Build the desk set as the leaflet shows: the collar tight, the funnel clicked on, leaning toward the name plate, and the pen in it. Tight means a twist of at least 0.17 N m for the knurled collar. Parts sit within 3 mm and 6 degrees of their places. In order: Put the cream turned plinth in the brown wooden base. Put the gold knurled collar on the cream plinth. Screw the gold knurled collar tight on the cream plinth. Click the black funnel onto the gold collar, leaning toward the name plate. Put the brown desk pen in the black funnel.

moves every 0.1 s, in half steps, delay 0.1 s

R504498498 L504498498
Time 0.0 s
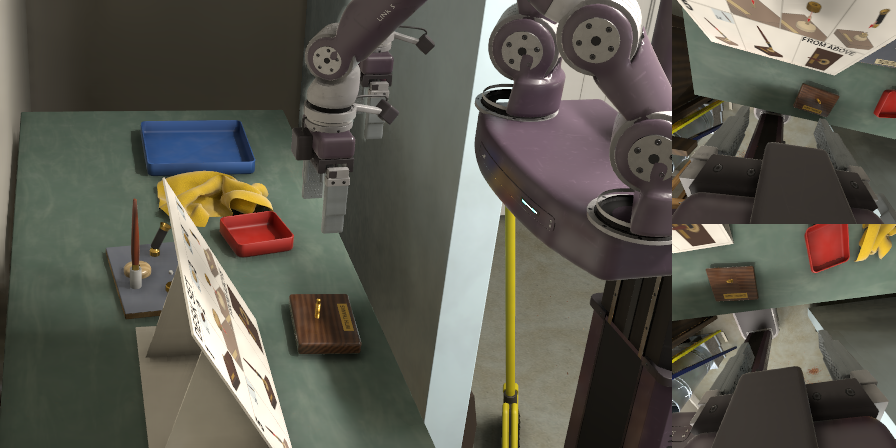C527 R522677676500600500472500596094e555558666 L507679597501600500473500596094e554572583

B499496501
B497486505
B495473509
B492460513
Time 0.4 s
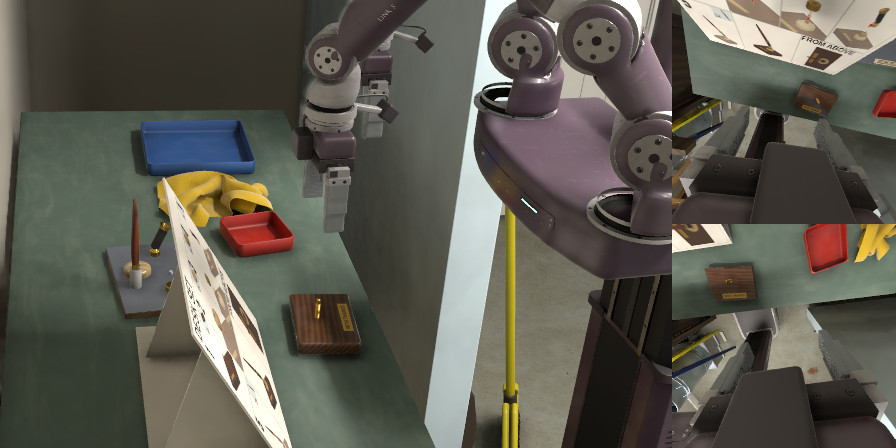C527 R521677679500600501470499596094e554558671 L507679600501600501471500596094e554572588

B490451516
B489446518
B489445518
B490447517
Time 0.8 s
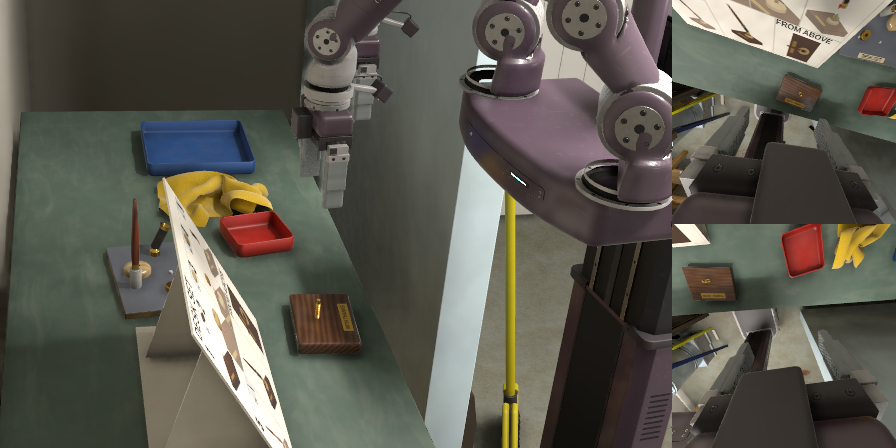C527 R516677700501600500466500594094e549558691 L506679620501600500467501594094e554572608

B492454515
B493464512
B495477508
B498490504
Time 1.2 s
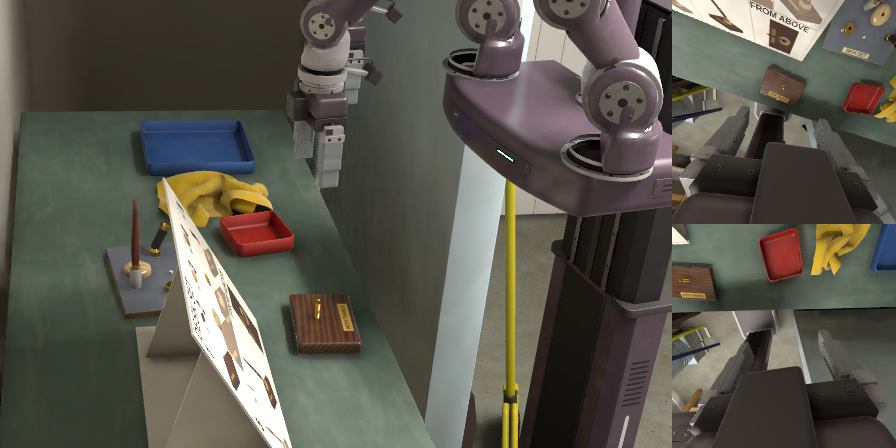C527 R511678713501600500462501593094e545558705 L504679633501600500463501593094e553572622

R504496492
hold
hold
hold
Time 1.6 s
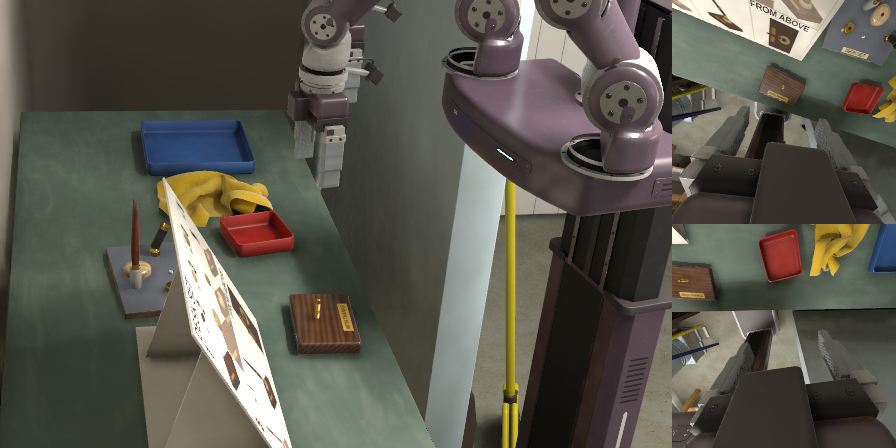C527 R511677712501600500462500592094e544558705 L505679631501600500463500593094e552572623

hold
L502498504
hold
hold
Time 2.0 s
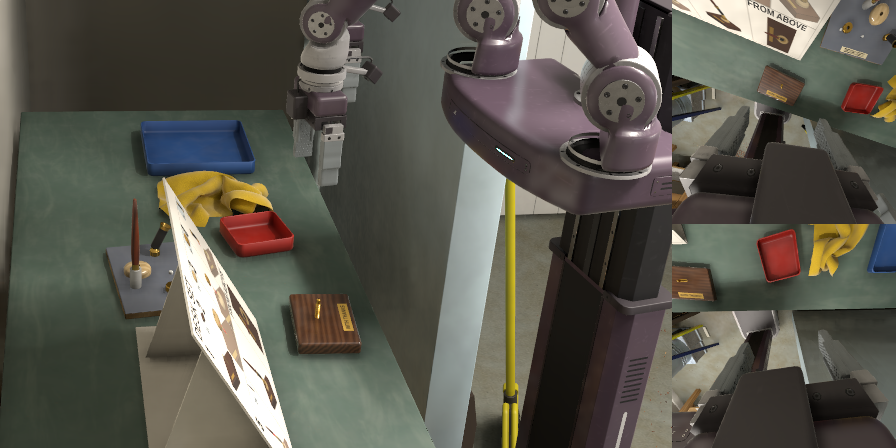C527 R511677713501600500462500593094e544558706 L504679633501600500463501593094e552572623

L504500496
R502508500e500510500 L504508500e500510500
R502524502e500526500 L502522502e500524500
R504538500e498538500 L502536500e500538500
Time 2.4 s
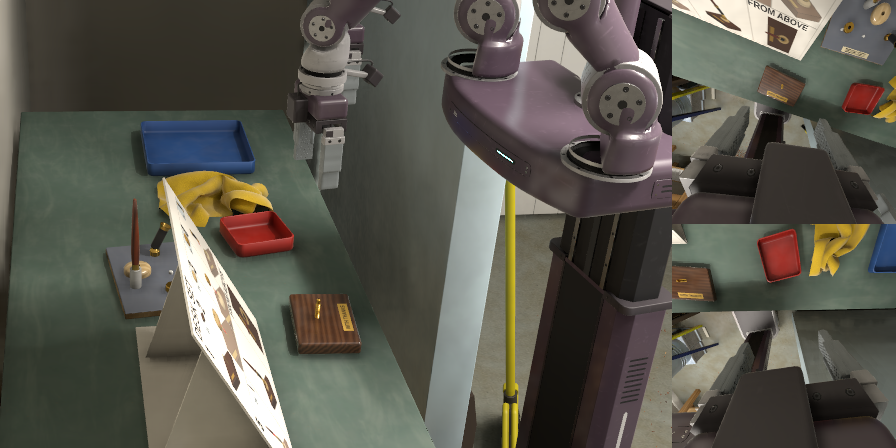C527 R511680713501600500462500592094e544561706 L504682632501600500463500593094e552575623

R504546498e494544502 L502548498e496546500
R504548498e492546502 L502548498e496546500
R502542498e498542500 L502542498e500542500
R502540498e500542500 L504540498e500542500
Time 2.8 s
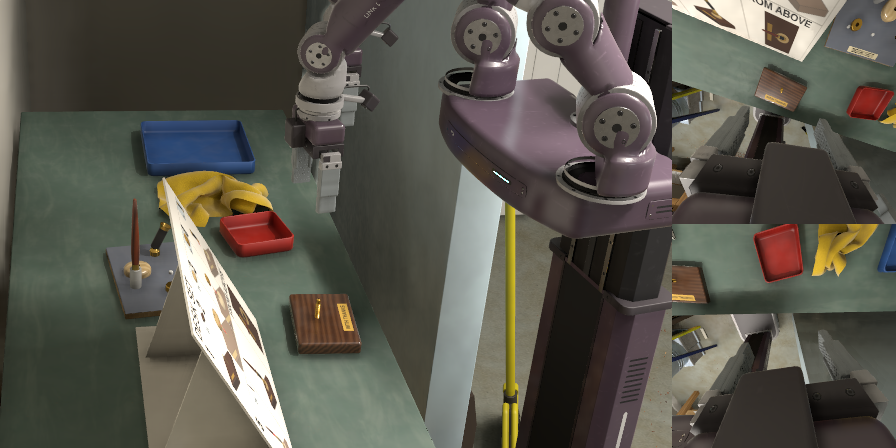C527 R511691713501600500462500592094e543571706 L504692632501600500463500593094e552585623

R504538498e502542500 L504540498e500542500
R504530500e508538498 L504530500e504536500
R502516500e512524498 L502514500e506524498
hold
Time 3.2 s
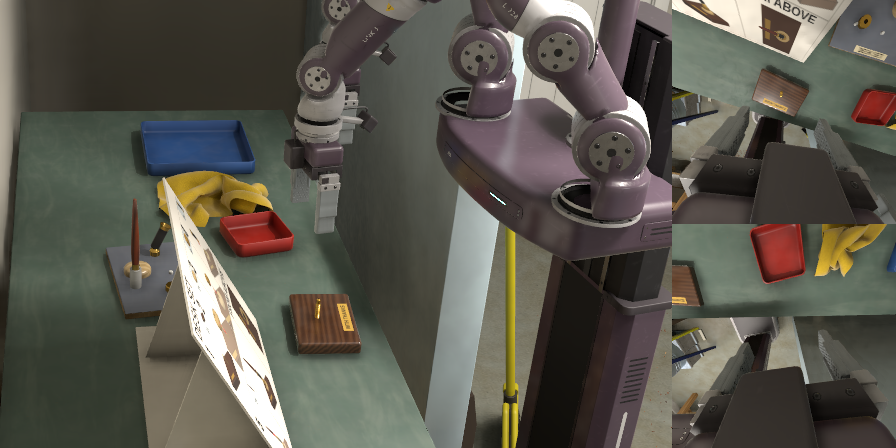C527 R511697713501600500462500592094e544578706 L504699632501600500463500593094e552592623

L504500498
L504500498
hold
R502498498500500500474
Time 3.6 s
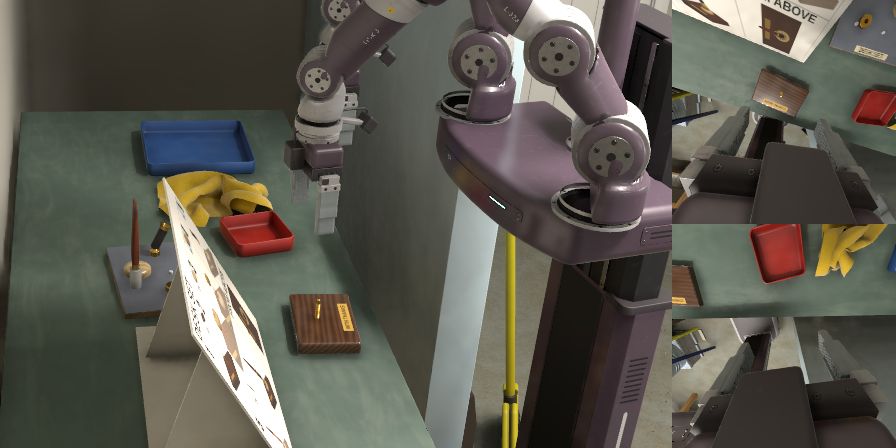C527 R511697713501600500462500592094e544578706 L504699632501600500463500593094e552592623

R490504490498496502500 L515500485
R471512479496490502500 L529500465
R451520466492484504500 L544498446
R434524453490480506500 L557498428
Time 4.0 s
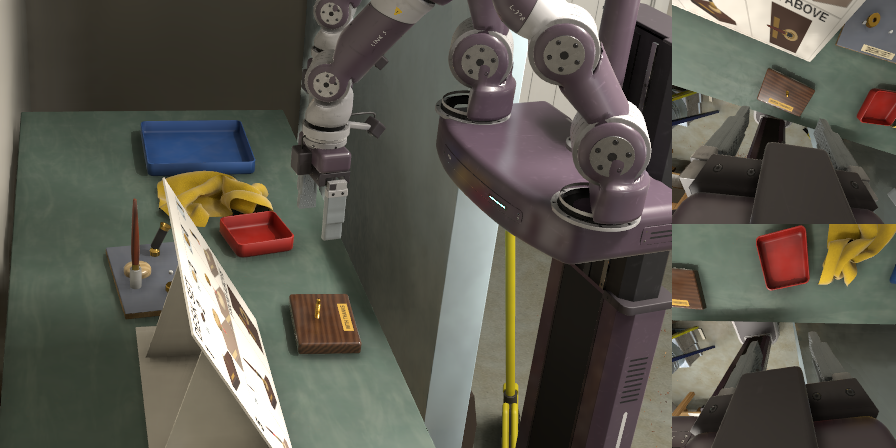C527 R504700709500600497456503590068e538581705 L510699626501600500463500593094e555590619

R422528449490478508500 L565500419
R420532447488476510500 L569498415
R418532445488474510500 L571498415
R418530445488474510500 L571498415
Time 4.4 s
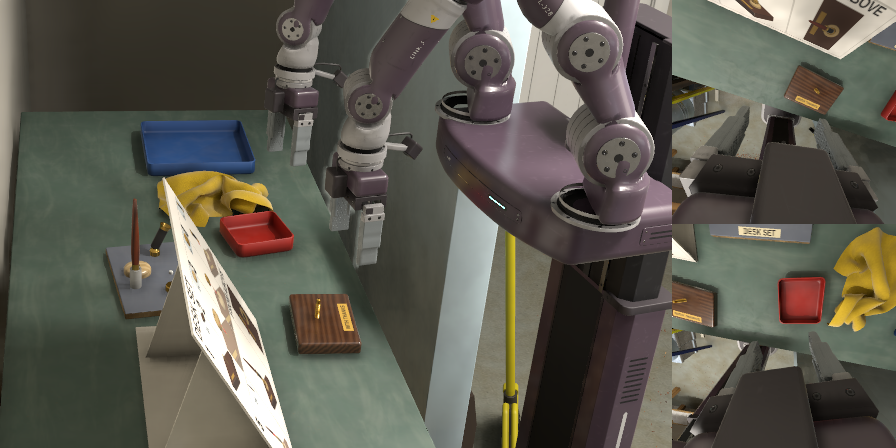C527 R487708698496599489440507580068e524590702 L523699608500600501463499593094e563584610

R418530447488476512500 L565500419
R416530447487476514500 L559500426
R416532447487476514500 L546498444
R416532447487476514500 L531498463
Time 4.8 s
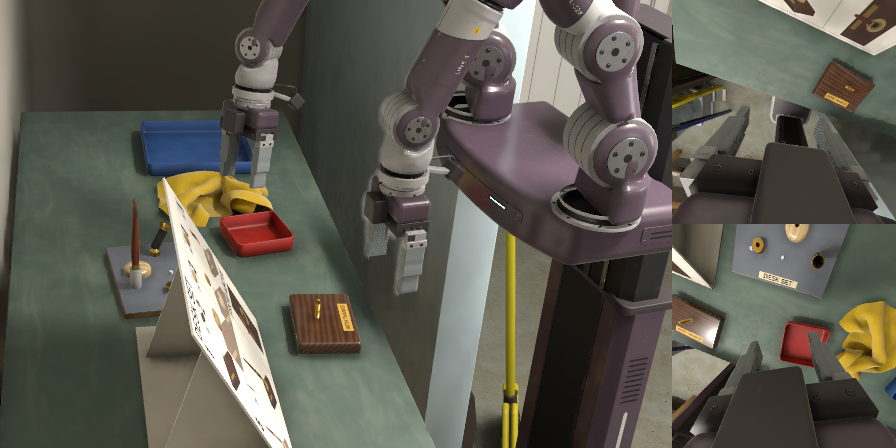C527 R468715686492598479426508567068e513601699 L535699593500600501463499593094e570582602

R416534447489476514500 L517500481
R418536449489478514500
R420538449489478514500
R420540451489478516500
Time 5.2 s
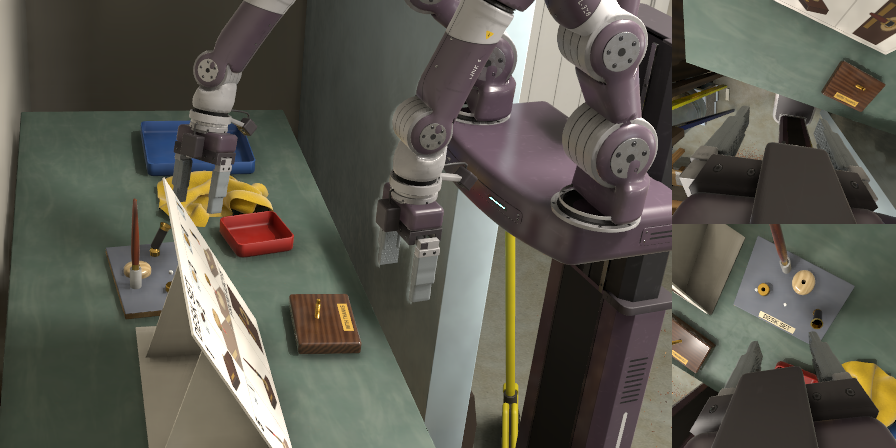C527 R450724675489595471415506552068e503616695 L537699590501600500463500593094e570581601

R428540455489480516500 L504498500
R436536459491482514500
R451528468494488512500
R469518479496492508500
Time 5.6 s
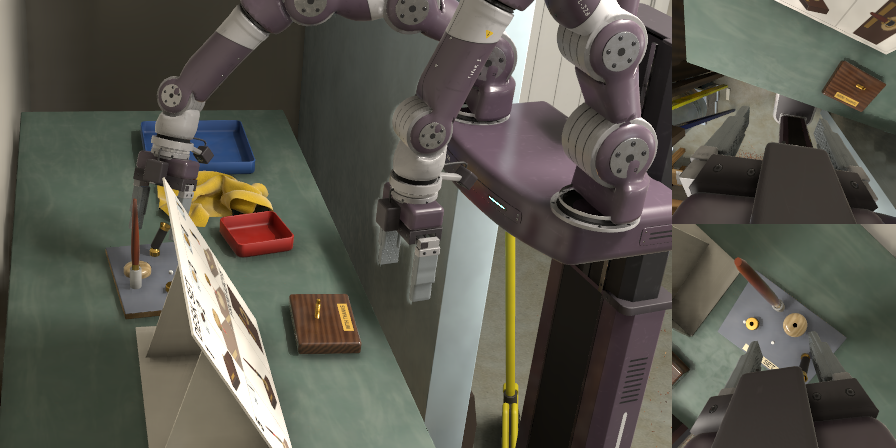C527 R436732667486592464408502540068e496631692 L537699590501600500463500593094e571581601

R484508489498496506500
hold
hold
hold
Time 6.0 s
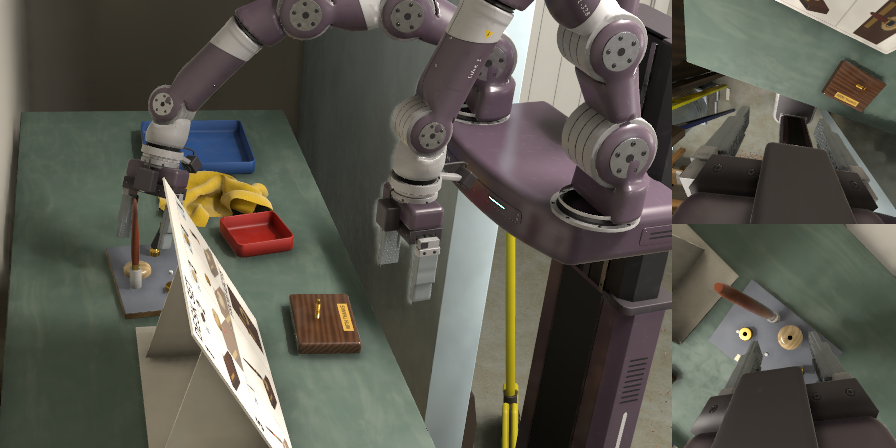C527 R434734666484591463408500538068e496634692 L537699590501600500463500593094e571581601

hold
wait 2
R502496500
L504498500
R502496500
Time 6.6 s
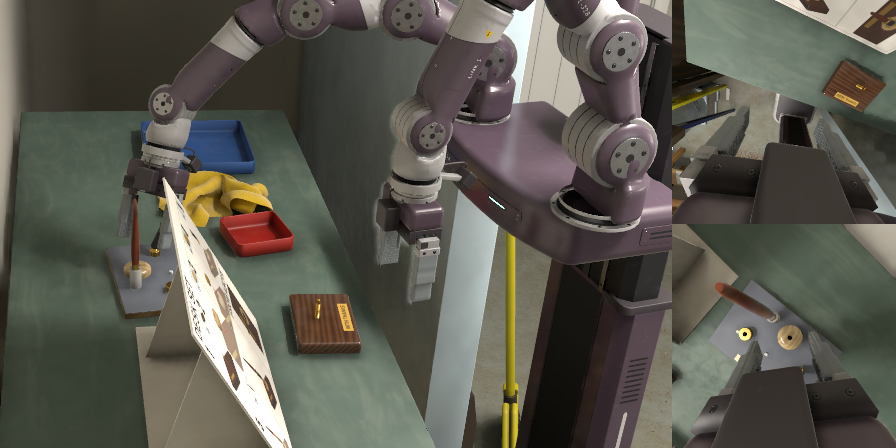C527 R434734666484591463408500539068e496634692 L537699590501600500463500593094e571581601

hold
L502498500
hold
R500512500
R496532500
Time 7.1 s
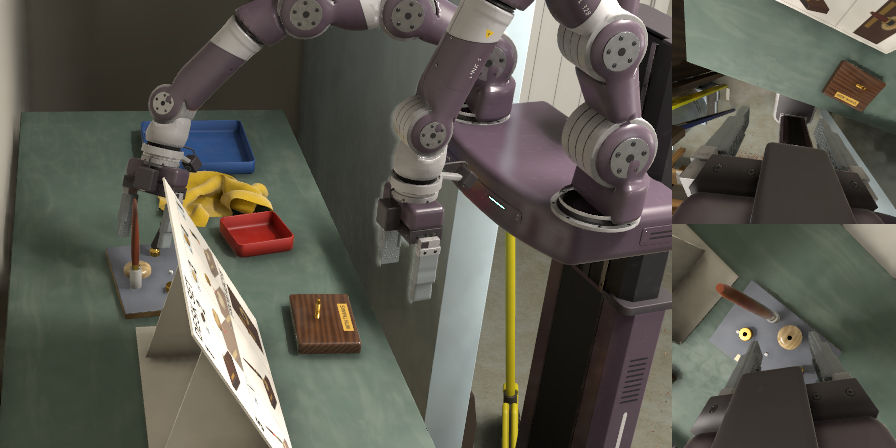C527 R434734666484591463408500539068e495635692 L537699590501600500463500593094e571581601

R494544498
R494544494498500500500
R494536490
R496526490
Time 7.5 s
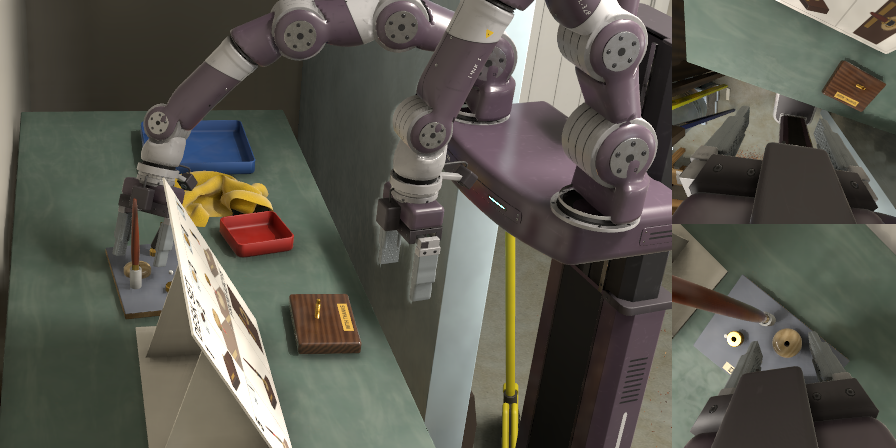C527 R432744664485591462408501538068e494645691 L537699590501600500463500593094e571581601

R500514494
hold
hold
hold
R502498500500500500460
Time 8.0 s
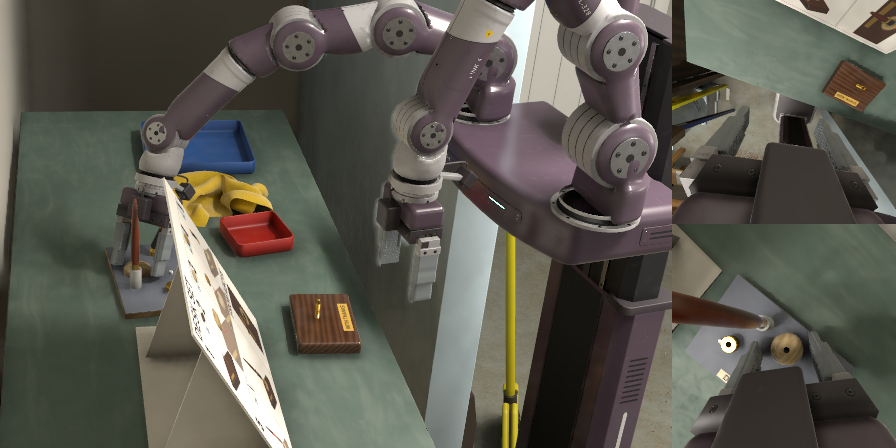C527 R432746664485591462408500538068e493647691 L537699590501600500463500593094e571581601

R502498500500500500460
R502498500500500500460
R502498500500500500490
R502498500500500500490
R502498500500500500490
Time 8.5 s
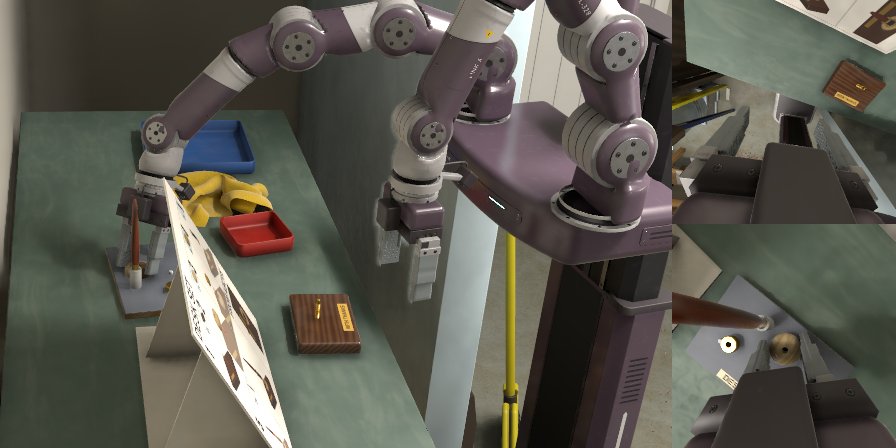C527 R432746664485591462408501538045e493647691 L537699590501600500463500593094e571581601

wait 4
R504474500
R508452498
R522444497502494500500
R542450494504486500500
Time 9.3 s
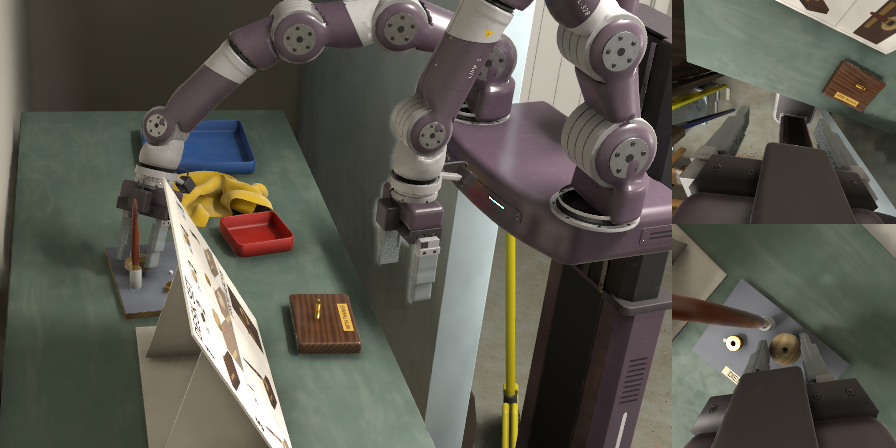C527 R433740663485591462408500538045e495639691 L537699590501600500463500593094e571581601

R567464489504476500500
R589480488506468498500
R601488486506464498500
R607490482504462498500
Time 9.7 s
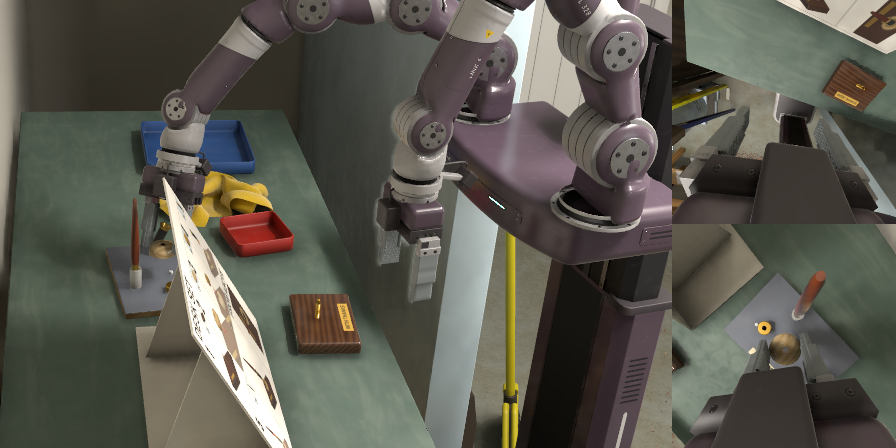C527 R447734661491593463402498520045e500626688 L537699590501600500463500593094e571581601

R609492480504462496500
R607492476502462496500e523462477 Le500500500
R605490468500460496500
R604490462500460498500
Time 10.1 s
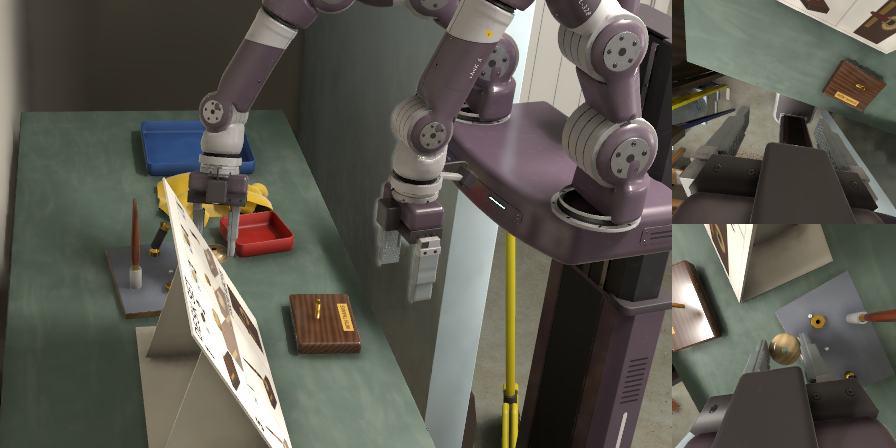C527 R470732656502593464400499492045e506617684 L538699590501600500463500593094e571581601

R600492456500460498500
R598490452498460496500
R594490448496462496500
R592490446494462496500
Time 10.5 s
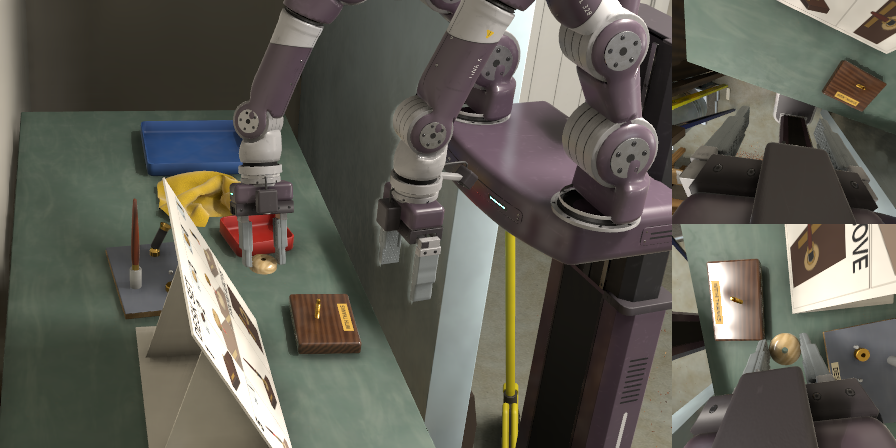C527 R490730645513593466407500464045e514613675 L537699590501600500463500593094e571581601

R584490449494464498500
R572490457494470498500
R551494470496480498500
R533496481496486498500
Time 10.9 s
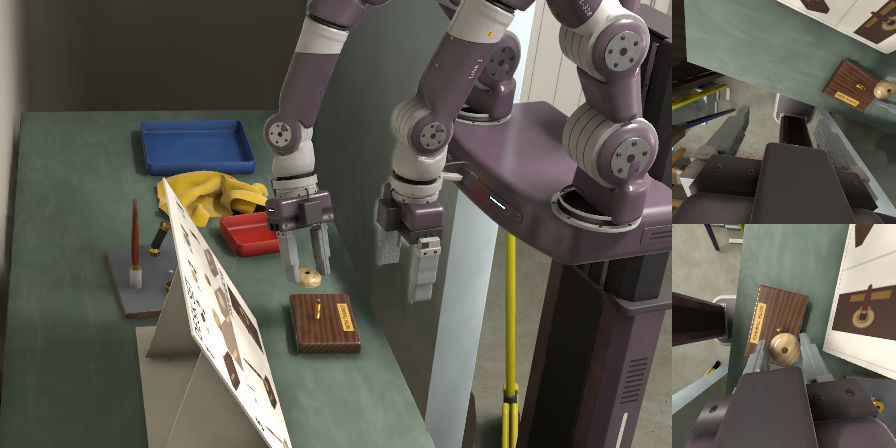C527 R506728635522592467418500443045e520612669 L538699590501600500463500593094e571581601

R518496491
hold
hold
hold
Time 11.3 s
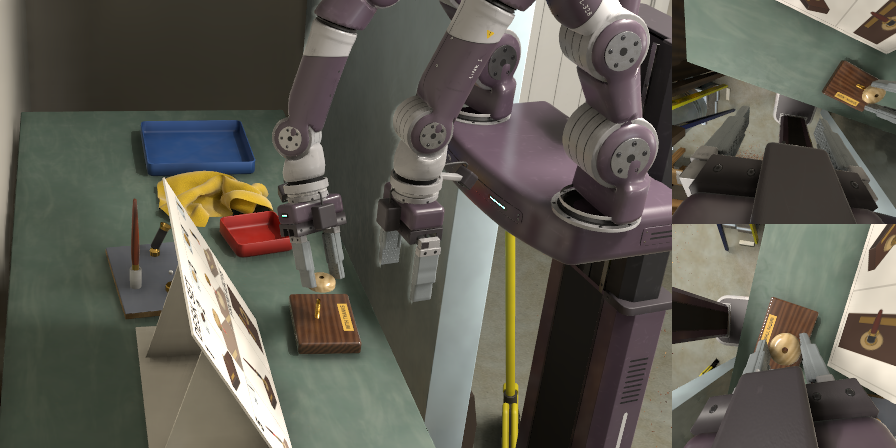C527 R509728633525591467420500439045e521612668 L537699590501600500463500593094e571581601

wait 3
R500516498500500500505
R498534494
R498536494
R500530498
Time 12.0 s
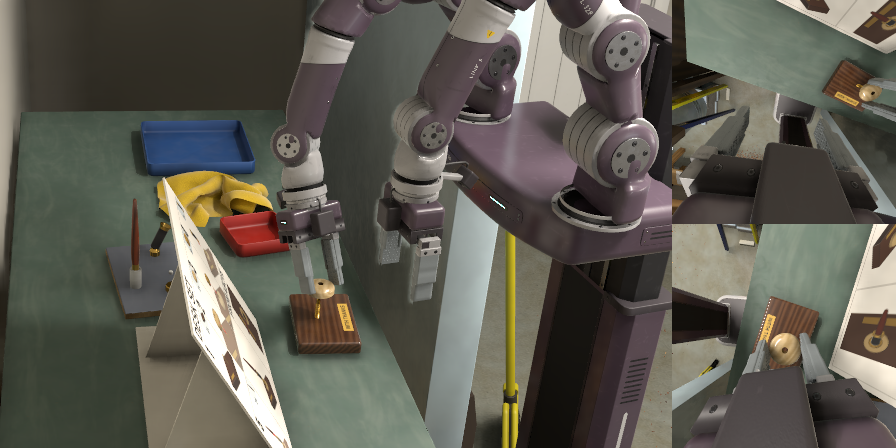C527 R509733632525591468421500439045e519617666 L537699590501600500463500593094e571581601

R502532500
R502536500500500500505
R500532500
R500526500
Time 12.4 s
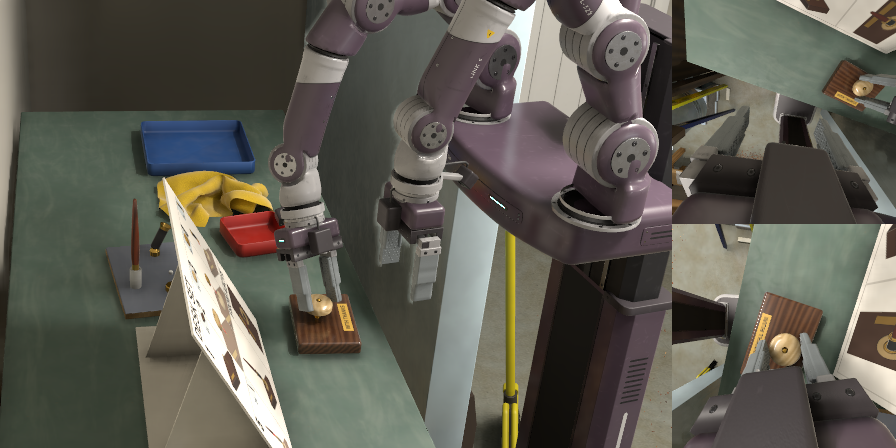C527 R509740632526591468421501439045e517623665 L538699590501600500463500593094e571581601

R500516500
hold
hold
hold
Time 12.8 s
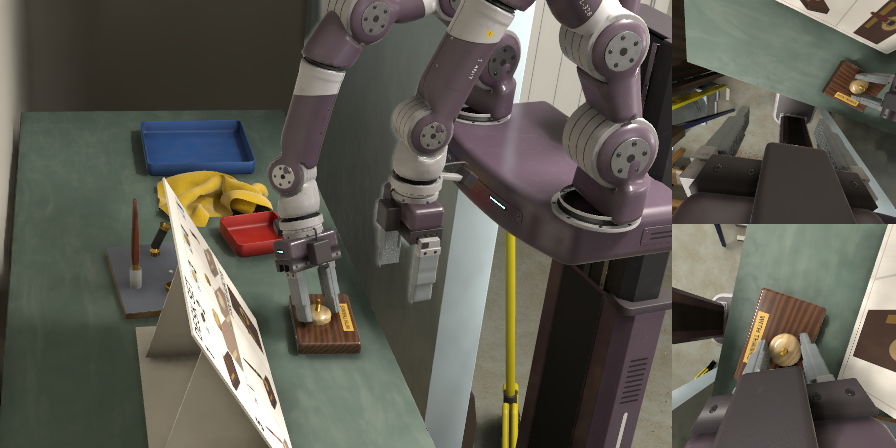C527 R509743632525591468421501439045e516625664 L538699590501600500463500593094e571581601

hold
R502498500498500500515
hold
hold
hold
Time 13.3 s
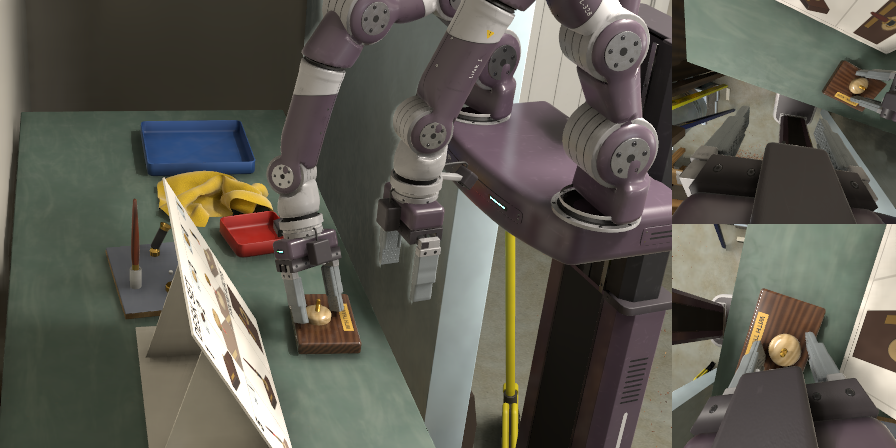C527 R509743632526591467421500439060e516625665 L537699590501600500463500593094e571581601

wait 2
R496478508
R487458518502500502485
R475452527
R463460535504498504500
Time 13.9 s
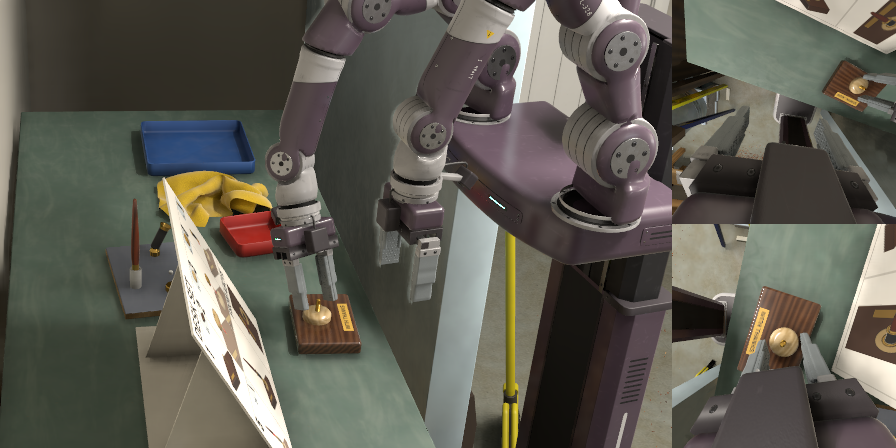C527 R506736635524591467420500439045e517619668 L538699590501600500463500593094e571581601

R440476544510496508500
R424492549514494513500
R414500551515494515500
R406502546517494515500
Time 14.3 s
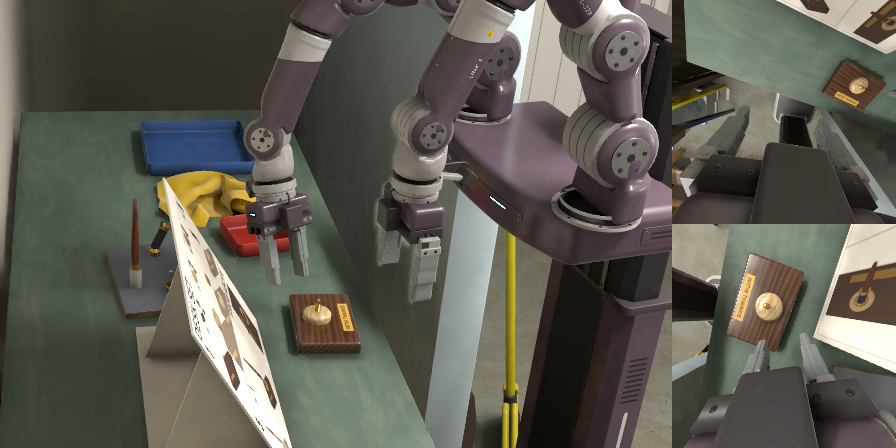C527 R490734645518595476423499436045e512617673 L537699590501600500463500593094e571581601

R402502538517494515500
R401502528517494517500
R397502518517494517500
R398502510517494517500
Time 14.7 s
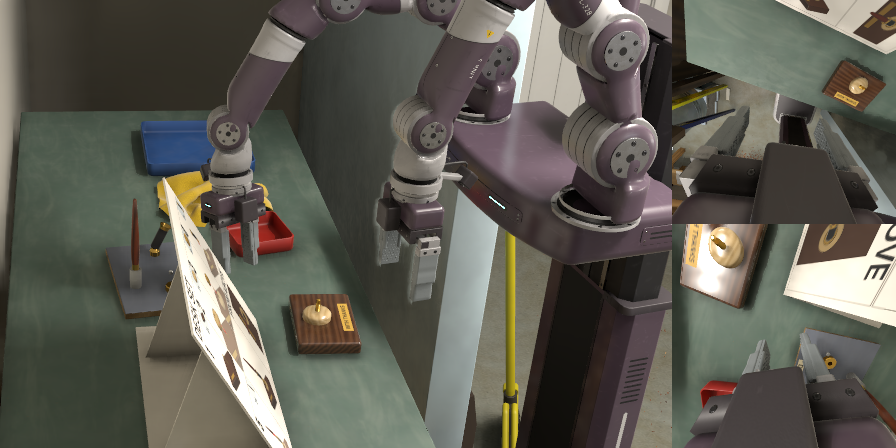C527 R469734652509599489426499433045e506623674 L537699590501600500463500593094e571581601

R406502504515494515500
R420500501514494513500
R442500500510496510500
R464498499508498508500
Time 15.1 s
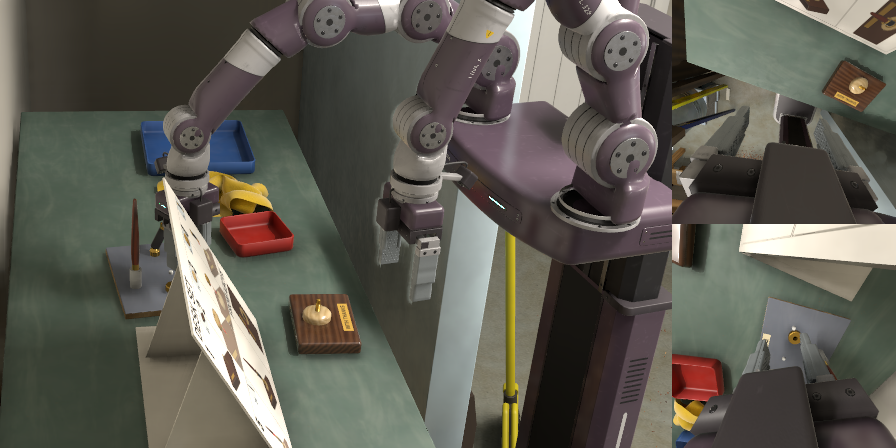C527 R451735653502600499429500430045e501632672 L537699590501600500463500593094e571581601

R484498499
hold
hold
hold
hold
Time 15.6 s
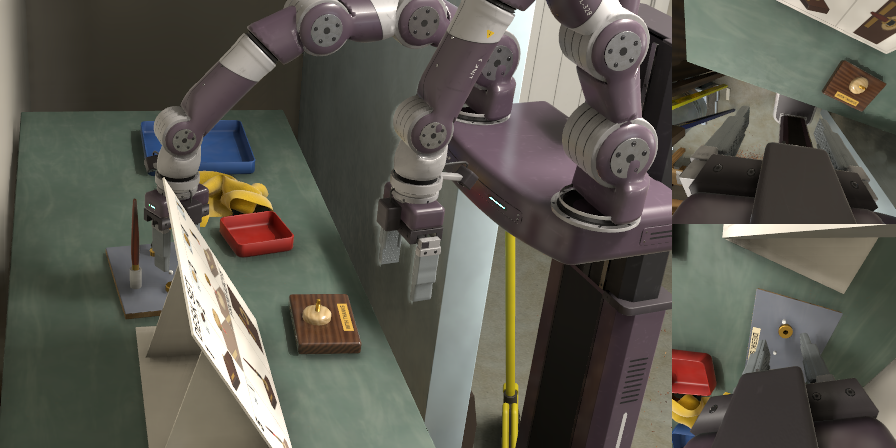C527 R449735653500600501429500430045e501633672 L537699590501600500463500593094e571581601

R500518502
R498538502498500500500
R498546502
R498542502
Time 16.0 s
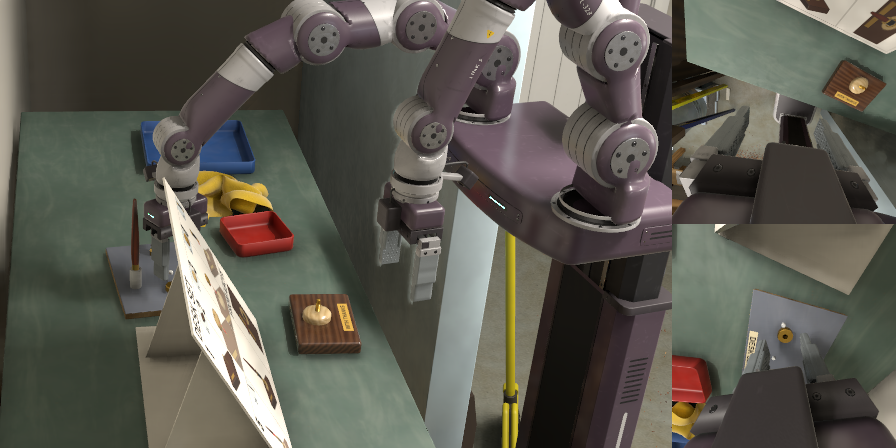C527 R449742653500600500429500430045e500639672 L537699590501600500463500593094e571581601

R500534500500500500500
R502524498
R502512498
hold
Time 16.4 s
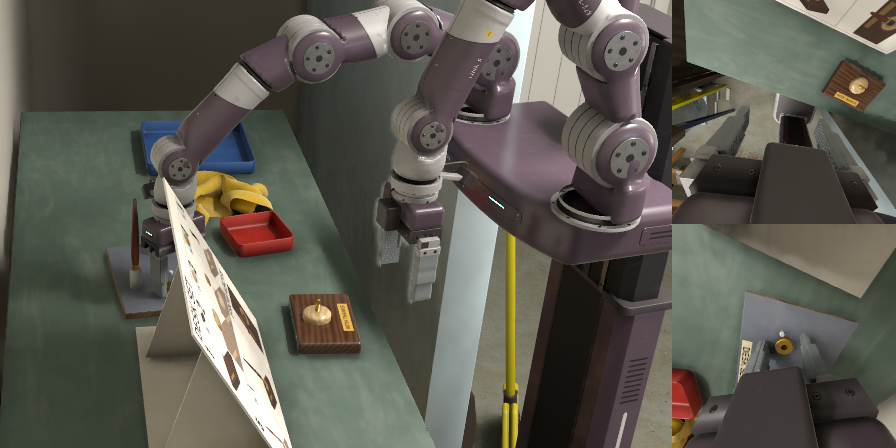C527 R449748653501600500429500430045e499645671 L537699590501600500463500593094e571581601

hold
R500498502500500500460
R500498502500500500460
R502498500500500502466
hold
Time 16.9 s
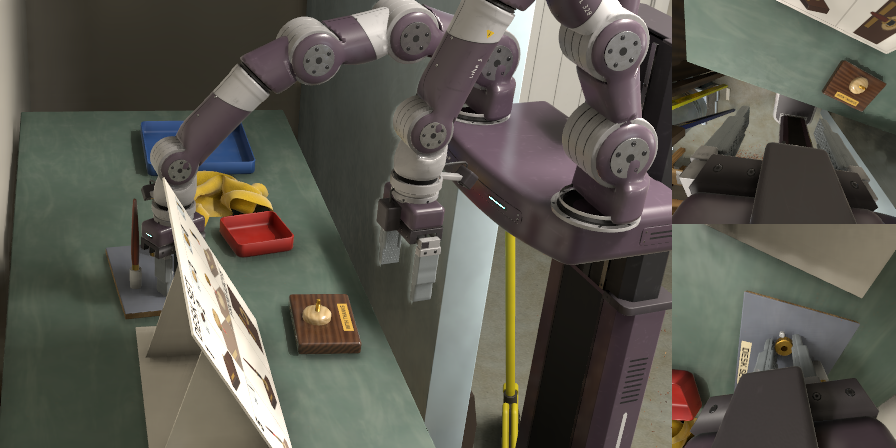C527 R448748653500600500429500430024e499645671 L537699590501600500463500593094e571581601

R502498500500500500500
hold
hold
R504474502
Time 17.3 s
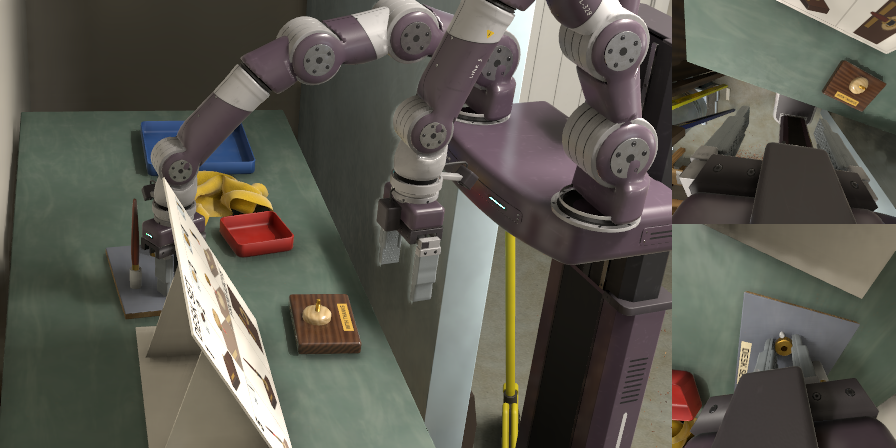C527 R448748653500600500429500429024e499645671 L537699590501600500463500593094e571581601

R508448502
R524432497500496500500
R546428490500492498500
R571436481500488498500
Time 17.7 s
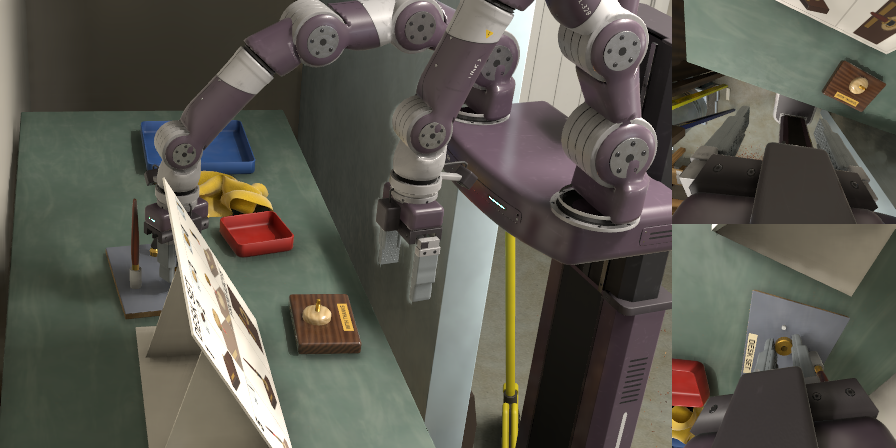C527 R451737652499600500430499428024e502631671 L537699590501600500463500593094e571581601

R589452474500484498500
R599472472500482498500
R603484470502480498500
R605494468502480498500
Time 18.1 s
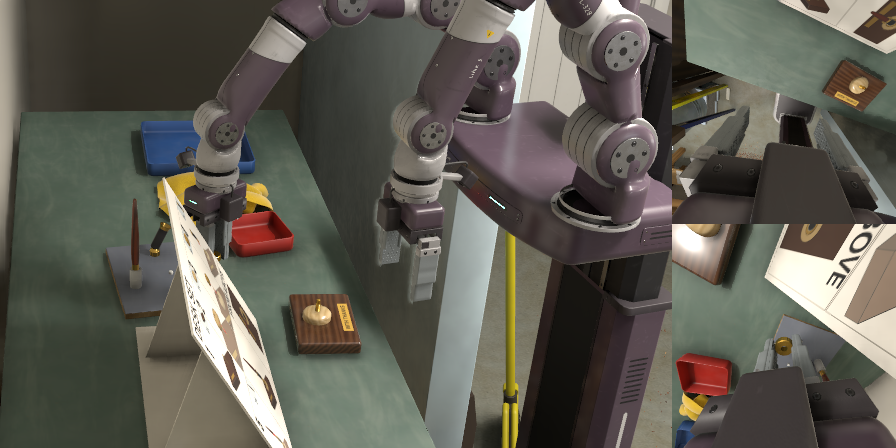C527 R470729646499600500439499420024e513616667 L538699590501600500463500593094e571581601

R605500468500482498500
R605504470498482498500
R603506472500480498500
R595504474500482498500
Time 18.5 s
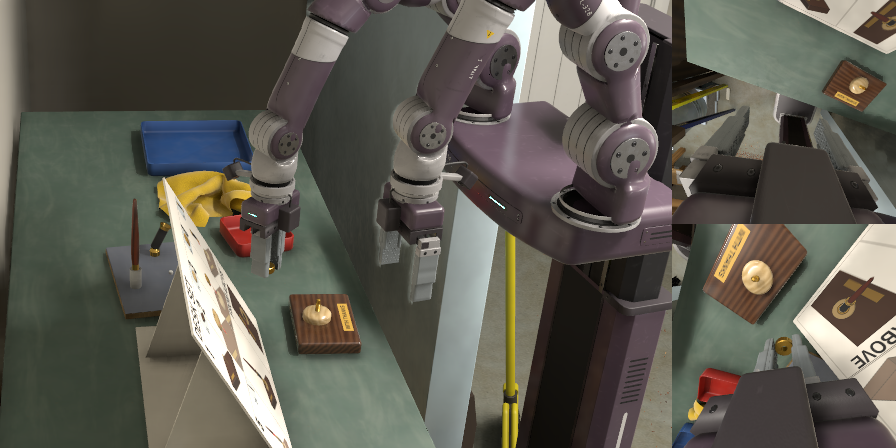C527 R492729639499600500451499413024e524611660 L537699590501600500463500593094e571581601

R583502475500484498500
R561502482500488498500
R538502490500492498500
R520502497
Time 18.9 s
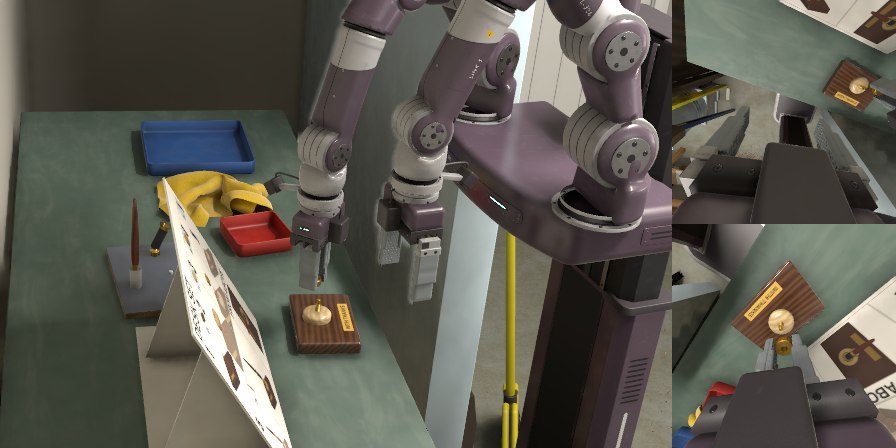C527 R507730633500600500461500408024e530609656 L538699590501600500463500593094e571581601

R508500500
hold
hold
hold
hold
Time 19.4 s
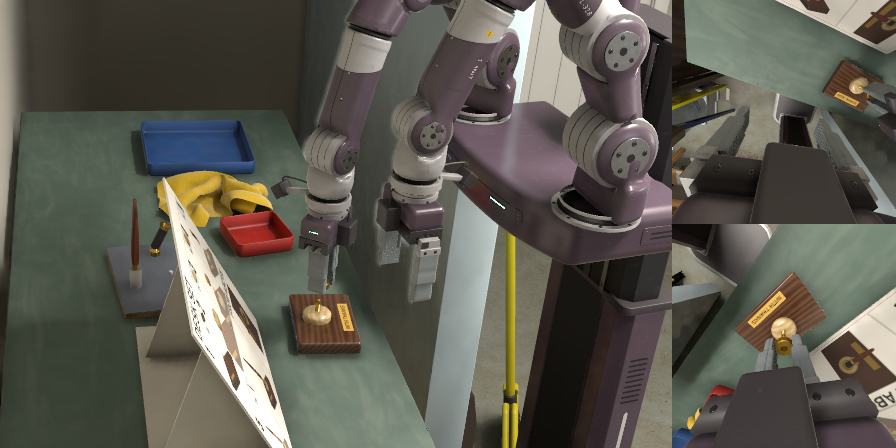C527 R508730633500600500461500408024e531609656 L538699590501600500463500593094e571581601

hold
R498516504
R498534506
R498536504
R498528502
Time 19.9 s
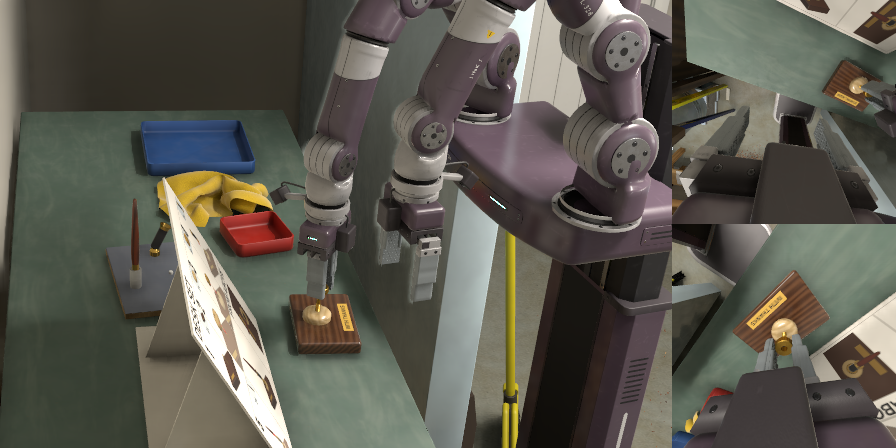C527 R508735633501600500461501408024e528614654 L538699590501600500463500593094e571581601

R502522502
R502520502
hold
R502502502
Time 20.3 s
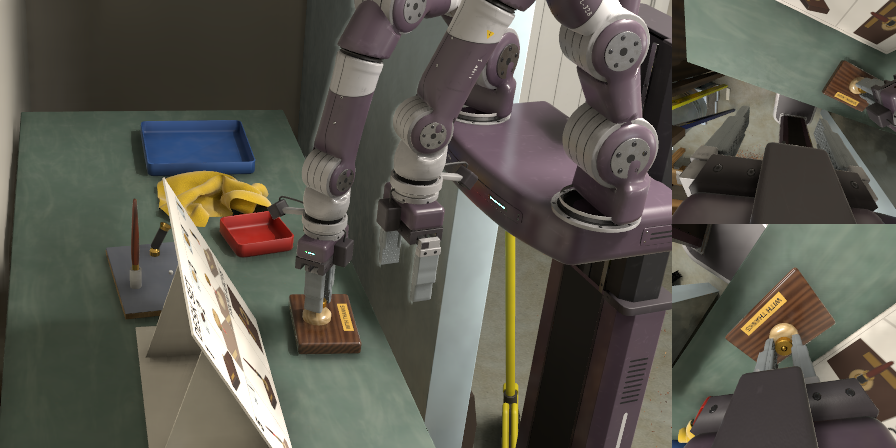C527 R508740634500600501462501408024e527617653 L538699590501600500463500593094e571581601

hold
R502498500498500502500
hold
hold
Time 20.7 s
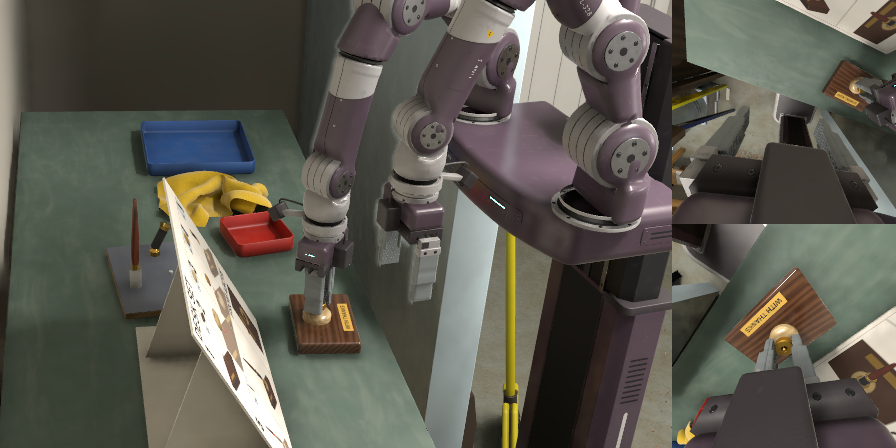C527 R508740634500600500461500408024e527617653 L537699590501600500463500593094e571581601

R500498502498548500500
R500500502498598500500
R500500504498616500500
R500500504498616500500
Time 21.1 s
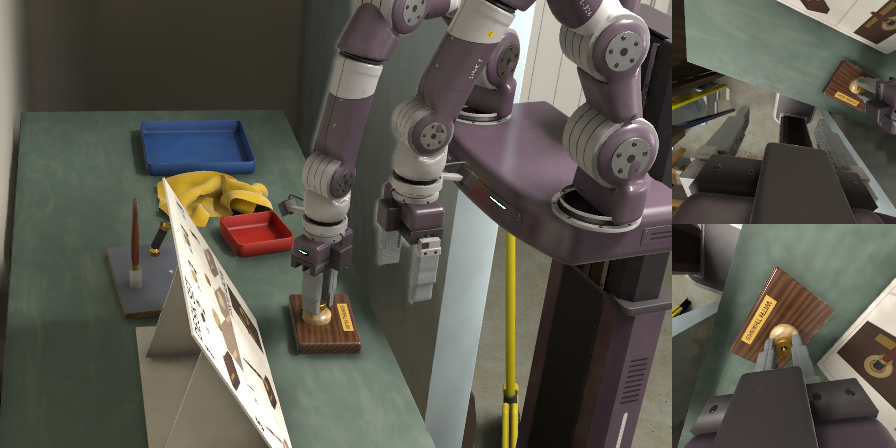C527 R508740634500600500424500435024e527617653 L538699590501600500463500593094e571581601

R500500506500616500500
R500500506500616500500
R502500506500616498500
R502500506500616498500
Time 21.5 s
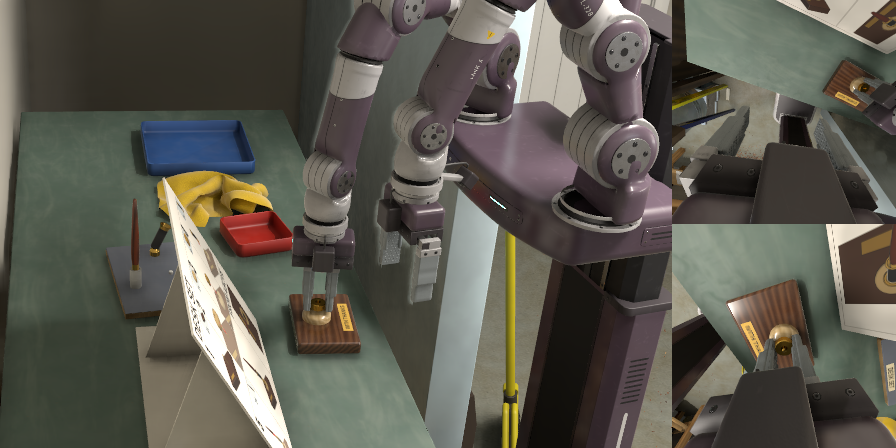C527 R508740634500600500402500517024e527617653 L538699590501600501463500593094e571581601

R504500508500616498500
R504500508500616498500
R506498506500616498500
R506498506500616498500
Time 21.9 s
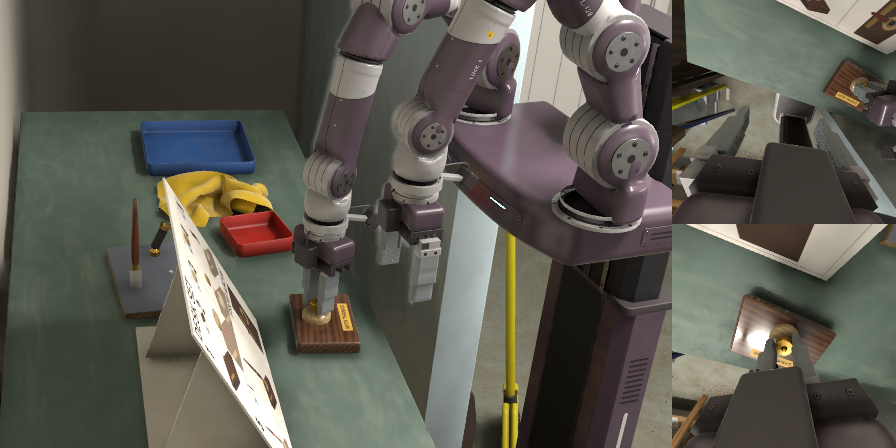C527 R508740634500600500451500587024e527617653 L538699590501600501463500593094e571581601

R506498504500616498500
R506498504500616498500
R508498502498616498500
R508498502498616500500
